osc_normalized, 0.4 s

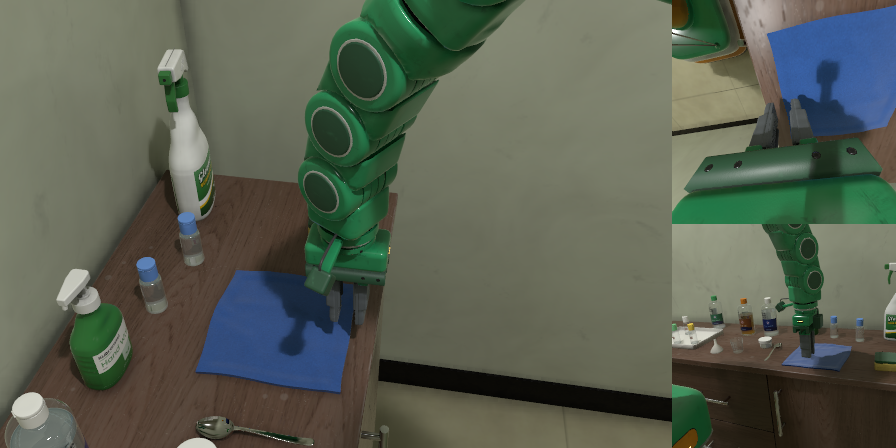R 319 457 856, -1 -1 -100, 1 100 -1, 21. Camera -236 378 1473, 75 13 -65, 17 -99 0

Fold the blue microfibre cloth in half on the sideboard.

[0.004, -0.008, -0.146, 0.000, 0.000, 0.000, 0.55]
